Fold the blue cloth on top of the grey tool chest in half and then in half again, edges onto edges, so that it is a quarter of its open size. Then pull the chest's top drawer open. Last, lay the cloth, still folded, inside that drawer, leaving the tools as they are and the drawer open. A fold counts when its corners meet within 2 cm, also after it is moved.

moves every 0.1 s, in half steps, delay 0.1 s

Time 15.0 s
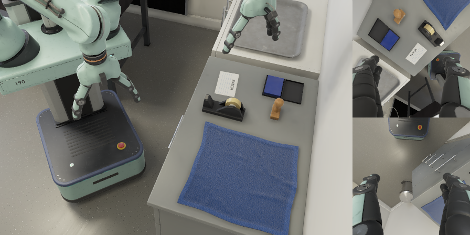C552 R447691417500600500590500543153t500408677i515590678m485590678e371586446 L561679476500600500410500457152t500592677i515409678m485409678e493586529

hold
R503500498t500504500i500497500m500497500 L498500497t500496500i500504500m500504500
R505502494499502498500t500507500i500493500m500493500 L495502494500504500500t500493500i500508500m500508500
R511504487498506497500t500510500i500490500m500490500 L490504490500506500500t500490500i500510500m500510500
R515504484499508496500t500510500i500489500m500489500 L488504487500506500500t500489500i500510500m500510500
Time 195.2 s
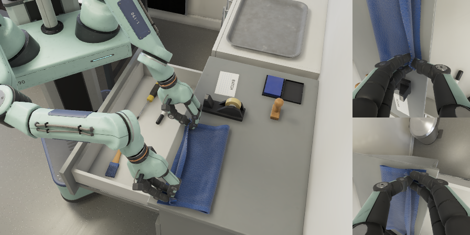C552 R492729365540591486413542525000t500492677i515506678m485506678e382680406 L511729430540591486413542525000t500511677i515494679m485494679e440595471

Rt500477500i500524500m500523500e504504502 L500498500t500520499i500477499m500477499
Rt500474502i500526501m500526501 Lt500524501i500473500m500473500
Rt500477502m500522501 Lt500522502i500477501m500477501
Rt500491500i500509500m500510500 Lt500509500i500490500m500490500
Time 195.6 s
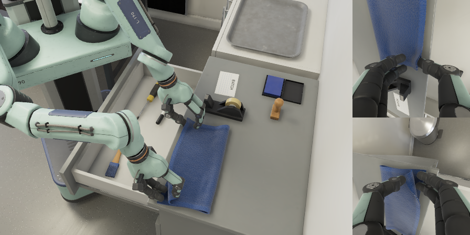C552 R492729365540591486413542525034t500471676i515527678m485527678e383681406 L511729430540591486413542525033t500529676i515473678m485473678e440595471

Rt500498500m500503500 Lt500502500i500498500m500498500
Rt500501500 Lt500499500
R498498501 L497498500
R496498501t500501500 L496498501
R491496501 L492496503
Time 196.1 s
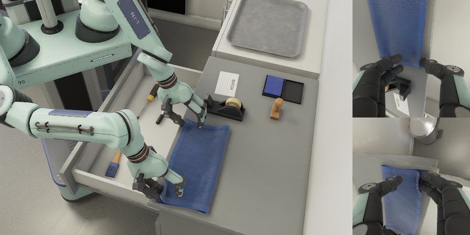C552 R492729365540591486413542525043t500466676i515532678m485532678e382681406 L511729430540591486413542525043t500533676i515468678m485468678e439595471

R488494504 L488494504
R482492506 L482492506
R477492506 L477490506
R473488507 L473488507
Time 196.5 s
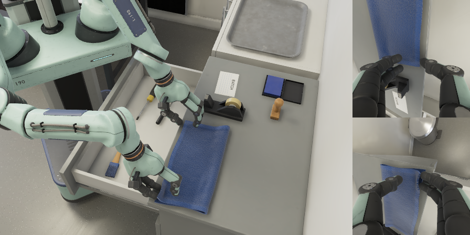C552 R489728366540591486413542525043t500467676i515532678m485532678e379681404 L508728431540591486413542525043t500533676i515468678m485468678e437594473

R473482510 L471482508
R476470508 L476470508
R484458505 L482460506
R494450502e498474497 L494450502
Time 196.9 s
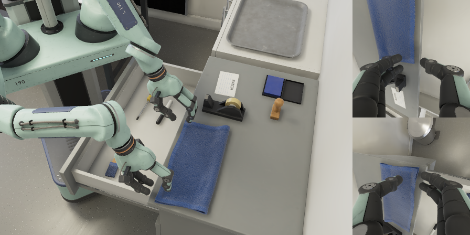C552 R483723367540590486413543525043t500467676i515532678m485532678e373680401 L502722433540591486413542525043t500533676i515468678m485468678e431591476

R503446500e511472502 L503446498
R510450497 L512450496
R516460495 L516462495
R516474495 L515476497
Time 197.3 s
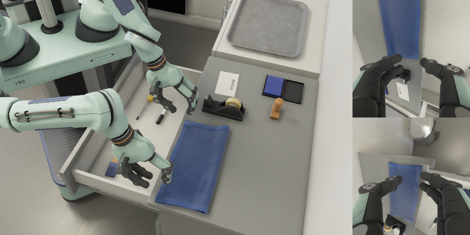C552 R484712367540591486413542525043t500467676i515532678m485532678e374674401 L503712433539591486413542525043t500533676i515468678m485468678e428585483

R510486497 L510486497
R503494498 L506494498
L502498499
R502500499
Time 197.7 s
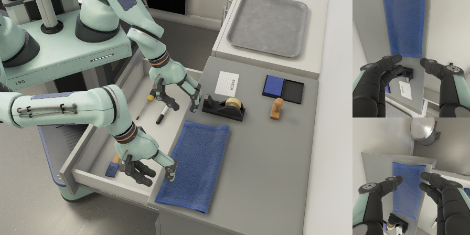C552 R486709366540591486413542525043t500467676i515532678m485532678e377671402 L505709432540591486413542525043t500533676i515468678m485468678e429584484

hold
hold
hold
L497504500500498500500
L496506498500496503500
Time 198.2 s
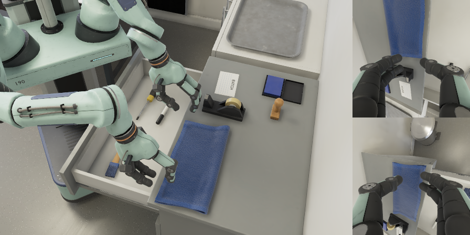C552 R486709366540591486413542525043t500467676i515532678m485532678e377670402 L505709432540591486413542525043t500533676i515468678m485468678e429584484

L493510497499494506500
L492514499500492507500e516502495
L489516498501490509500e522504496
L489518495500488510500e526504496
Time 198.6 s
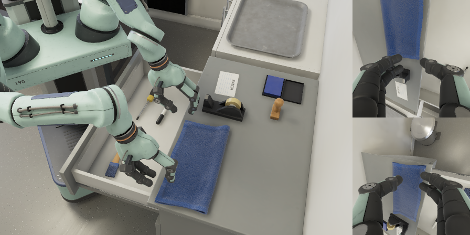C552 R486709366540591486413542525043t500467676i515532678m485532678e377671402 L503712432537592488410538521043t500533676i515468678m485468678e430585483

L486520495500486510500e529504496
L485520496501484512500e534502495
L484520495501482512500e536502496
L485520493499480513500e540504498
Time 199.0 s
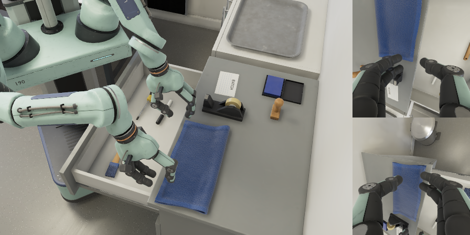C552 R486709366540591486413542525043t500467676i515532678m485532678e377671402 L500716431530595492406531511043t500533676i515468678m485468678e436586482

L485518493499478513500e542504499
L485516493501476512500e544504500
L487512492500476510500e547504503
L490510490500474510500e548506505
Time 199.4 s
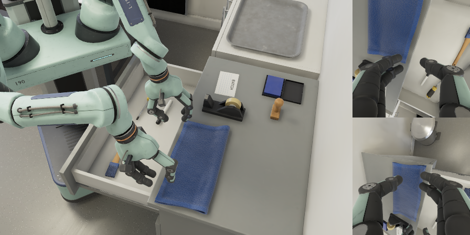C552 R486709366540591486413542525043t500467676i515532678m485532678e377671402 L497720429523597497403523494043t500533676i515468678m485468678e445587481

L492506489499472508500e549506506
L496502488499470508500e549504506
L499496486497470507500e549504509
L502494486496468505500e548506512
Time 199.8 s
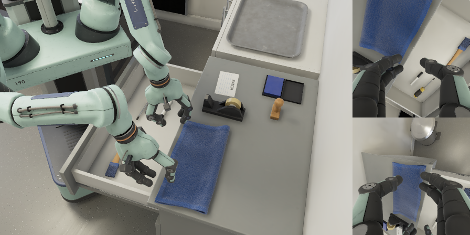C552 R486709366540591486413542525043t500467676i515532678m485532678e377671402 L495721427518598501405517474043t500533676i515468678m485468678e455588482

L507490485495468504500e548506515
L511484485496468501500e546504516
L515480484496466501500e543506516
L519478481494466499500e542506517
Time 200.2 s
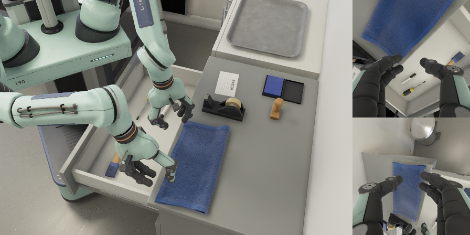C552 R486709366540591486413542525043t500467676i515532678m485532678e377671402 L497719424516599502414515451043t500533676i515468678m485468678e464589484

L523474484493466497500e541504519
L525472484492466496500e537502520
R498500501 L527470486490468497500e534504520
L529468486490468497500e532502521
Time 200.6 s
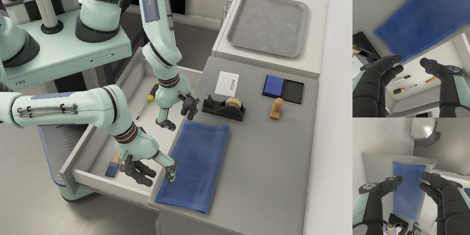C552 R486709366540591486413542525043t500467676i515532678m485532678e377671402 L502713420517598501430513430043t500533676i515468678m485468678e473591488

L531468488492468496500e530502520
L529468489491470494500e526502518
L530468490491472494500e523502518
L529470492491476494500e520502518
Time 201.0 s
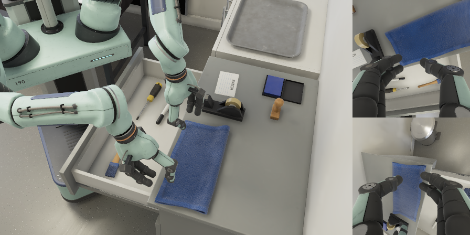C552 R486709366540591486413542525043t500467676i515532678m485532678e377671402 L509706417521598499448510415043t500533676i515468678m485468678e479591492

L527472493492478496500e519502516
L524476495492480496500e515502514
L521478495493482497500e511500512
L518480497495484496500e509500509
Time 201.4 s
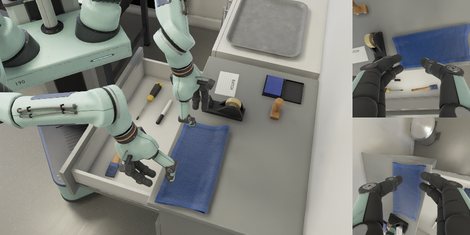C552 R486709366540591486413542525043t500467676i515532678m485532678e377671402 L514700416524597496463506407043t500533676i515468678m485468678e483591496

L513484498496488498500e507500507
R500500500 L509490499496494498500e505500506
L504494499499496498500e502500503
hold
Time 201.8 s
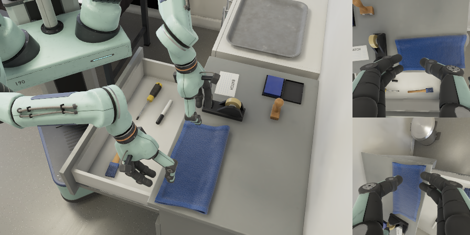C552 R486709366540591486413542525043t500467676i515532678m485532678e377671402 L517697415526597495470503405043t500533676i515468678m485468678e485591497

L500500500500500500500
hold
hold
R500498500491476504500t500497500i500502500m500503500 L500502500t500502500i500498500m500497500
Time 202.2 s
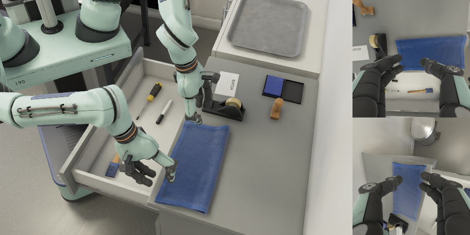C552 R486709366540591486413542525043t500467676i515532678m485532678e377671402 L517697416526597496470504405043t500533676i515468678m485468678e485591497

R500496500479450508500t500494500i500506500m500506500 L502502496t500506500i500494500m500494500
R500494500470430510500t500491500i500509500m500509500e491458494 L505504494t500509500i500491500m500491500e499502498
R501494502465416513500t500491500i500510500m500509500e486434495 L509504491t500510500i500490500m500491500e503508490
R499494498463412514500e488422501 L509506489
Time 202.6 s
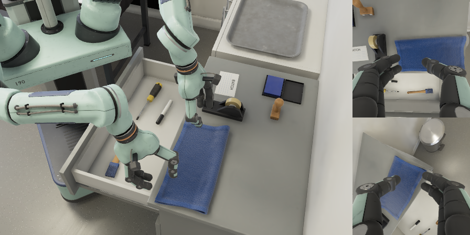C552 R487709366540591486409537483056t500460676i515538678m485538678e376666402 L518698415526597495470503405055t500540676i515462678m485462678e485592497

R500494500465414513500e496428505 L511508487
R499496498468420511500i500501500e496436508 L512508486t500501500
R497496500470424510500e499444508 L513508483
R497496500470426510500 L513508483
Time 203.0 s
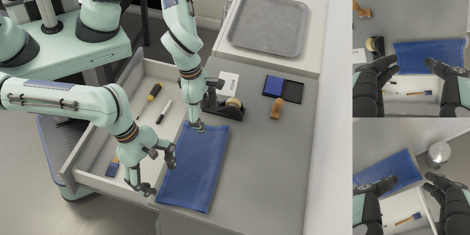C552 R487708366539591487436517425065t500456676i515543678m485543678e375651403 L520699412526597496470504405065t500545676i515457678m485458678e486594494

R500496500470424510500 L511510482
R500498500471424511500 L511510482
R500496500470426510500 L511510482
R500498500470426510500 L511510482
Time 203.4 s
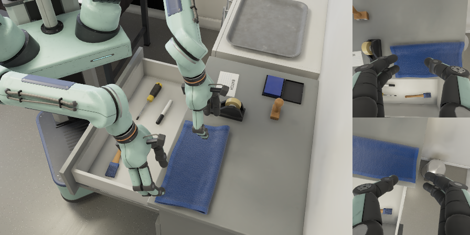C552 R486707366539591489485494401065t500456676i515543678m485543678e375646404 L523701408526597496470504405065t500545676i515457678m485457678e487598490

R500498500470426510500 L511510482
R500498500470426510500e504500502 L510512480
R500498500470426510500 L509512481
R500500500470426510500 L506512481
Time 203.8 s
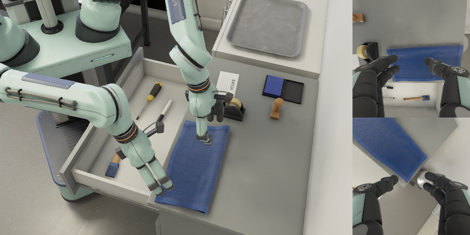C552 R486707366539592490539473412065t500456676i515543678m485543678e376645404 L525704404526597496470504405065t500545676i515457678m485457678e488601487

R501500502470426510500e504502502 L504512482
R501500504471424508500 L504512482
R503502508469422508500 L501512482
R506502515467420509500 L499512481
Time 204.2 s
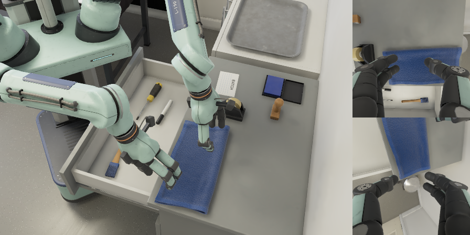C552 R487707367538592491580462453065t500456676i515543678m485543678e377645405 L526707400526597496470504405065t500545676i515457678m485457678e488605483

R512504526467416509500e508502504 L495512484
R515506534467414509500 L495514484
R515510538466412507500 L493514483
R520508545464408509500 L491512484
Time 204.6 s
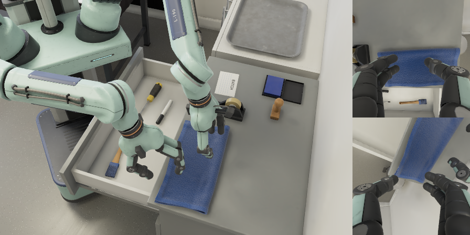C552 R489708373538592492591464519065t500456676i515543678m485543678e378645405 L525710396526597496470504405065t500545676i515457678m485457678e488608479

R522510551464408509500e516498508 L491512487
R526512556466414507500e513502508 L492512489
R524514557470424507500e516502508 L489512488
R523512555476438505500e517498510 L489510488
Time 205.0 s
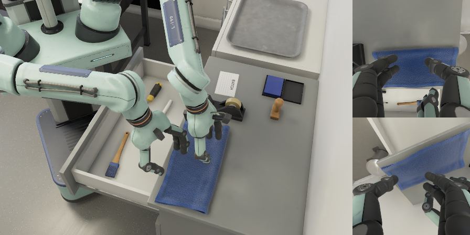C552 R494711384538592493560482578065t500456676i515543678m485543678e381644407 L523712393526597496470504405065t500545676i515457678m485457678e487611476

R522510551481450504500e517500510 L490508490
R520510545487468502500 L493506493
R517510540496484501500 L493506493
R511510529498492501500 L495504496
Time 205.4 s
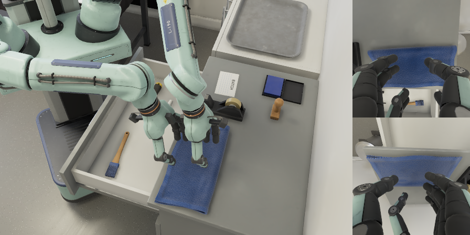C552 R499713394537593493533494594065t500456676i515543678m485543678e384644409 L522714391526597496470504405065t500545676i515457678m485457678e486612474

R507508517498496501500 L496502498
R503504508
L500500500
hold
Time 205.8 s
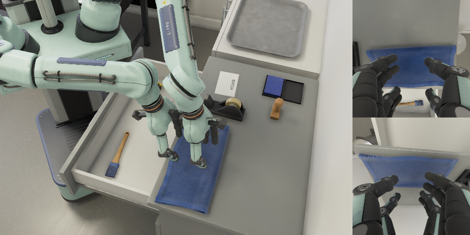C552 R500714397537593493530495595065t500456676i515543678m485543678e386644410 L521714391526597496470504405065t500545676i515457678m485457678e486612474

R500500500
R500502500 L500502500
R500514500 L500514500
R502528499 L502528499
R503546498 L503546498
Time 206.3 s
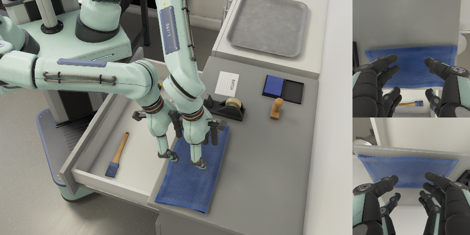C552 R500716397537593493531495595065t500456676i515543678m485543678e386645410 L521717391526597496470504405065t500545676i515457678m485457678e486613473

R505556496 L503556498
R502556499 L503556500
R503544500e501532494 L503544500e511524492
R501532502 L501532502
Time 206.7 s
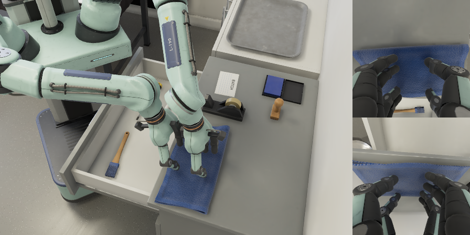C552 R501727397537593493531495595065t500456676i515543678m485543678e387650410 L522728390526597496470504405065t500545676i515457678m485457678e487618470

R500522500 L502522499
R500510500
hold
L500504500
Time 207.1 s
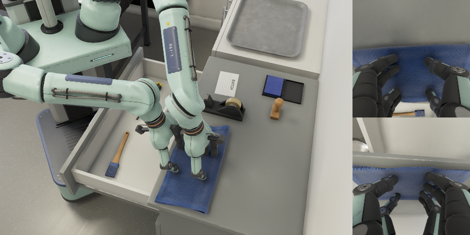C552 R501731397537593493531495595065t500456676i515543678m485543678e388654409 L522731390526597496470504405065t500544676i515457678m485457678e488621469

Rt500499500
Rt500501500i500499500m500498500 Lt500499500i500502500m500501500
Rt500505500i500495500m500495500 Lt500495500i500505500m500505500
hold
Rt500505500m500495500 Lt500495500i500505500
Rt500505500i500496500m500495500 Lt500495500i500505500m500504500
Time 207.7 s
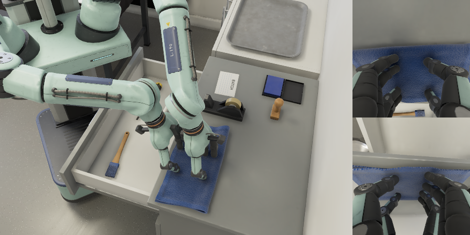C552 R501731397537593493531495595059t500459676i515541678m485539678e388654409 L522731390526597496470504405059t500541676i515460678m485459678e488621470

Rt500505500i500496500m500495500 Lt500495500i500505500m500504500
Rt500505500i500496500m500495500 Lt500495500i500505500m500504500
Rt500505500i500496500m500495500 Lt500495500i500505500m500504500
Rt500505500i500496500m500495500 Lt500495500i500505500m500504500
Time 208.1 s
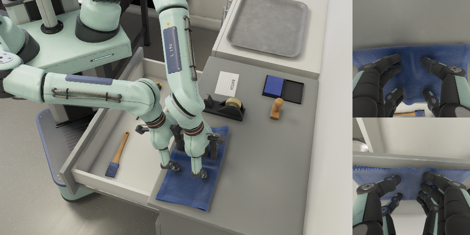C552 R501731397537593493531494595050t500464677i515539678m485534678e388654409 L522731390526597496470504405051t500537677i515465678m485461678e488621470

Rt500505500i500496500m500495500 Lt500495500i500505500m500504500
Rt500505500i500496500m500495500 Lt500495500i500505500m500504500
Rt500505500i500496500m500495500 Lt500495500i500505500m500504500
Rt500505500i500496500m500495500 Lt500495500i500505500m500504500
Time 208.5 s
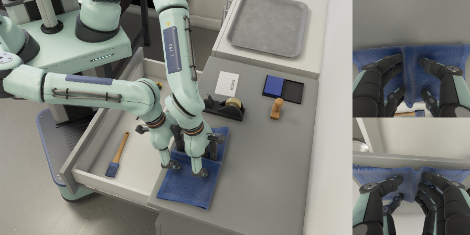C552 R501731397537593493531494595041t500469677i515536678m485528678e388654409 L522731390526597496470504405041t500531677i515471678m485464678e488621470

Rt500505500i500496500m500495500 Lt500495500i500505500m500504500
Rt500505500i500496500m500495500 Lt500495500i500505500m500504500
Rt500505500i500496500m500495500 Lt500495500i500505500m500504500
Rt500505500i500496500m500495500 Lt500495500i500505500m500504500
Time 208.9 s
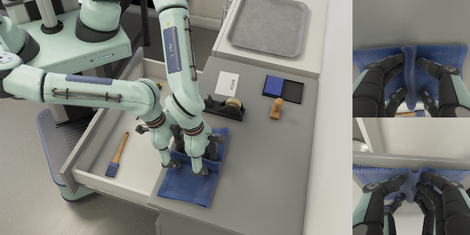C552 R501731397537593493531494595031t500475677i515533678m485523678e388654409 L522731390526597496470504405031t500526676i515477678m485467678e488621470

Rt500505500m500495500 Lt500495500i500505500m500504500
Rt500505500i500496500m500495500 Lt500495500i500505500m500504501
Rt500505500m500495500 Lt500495500i500505500m500504501
Rt500505500i500496501m500495500 Lt500495500i500505500m500504501
